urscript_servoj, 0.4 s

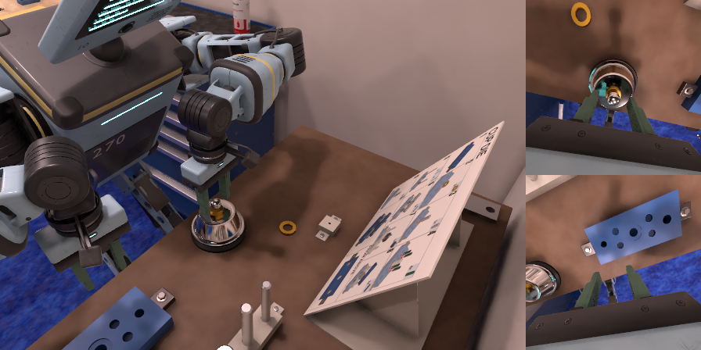R joints 129 61 -76 119 -77 106 70, 428 -290 132, 0 0 -100, -16 -99 0, 44. L joints 135 8 -90 95 -77 90 -92, 442 -40 97, 0 0 -100, 1 -100 0, 50. Torso joints 338. Base. Camera 836 -423 638, -44 61 -66, 81 58 0
servoj([2.2508, 1.0711, -1.3245, 2.0856, -1.3371, 1.8511, 1.2192]) # right
rq_move(152) # right
servoj([2.3576, 0.1351, -1.5727, 1.6663, -1.3399, 1.5731, -1.6038]) # left
rq_move(138) # left
set_torso([0.338])
set_base([0.000, 0.000, 0.0000])

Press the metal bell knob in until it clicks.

servoj([2.2546, 1.0672, -1.3089, 2.0820, -1.3298, 1.8647, 1.2227]) # right
servoj([2.4065, 0.1320, -1.5270, 1.6353, -1.2927, 1.6260, -1.6177]) # left
set_torso([0.333])
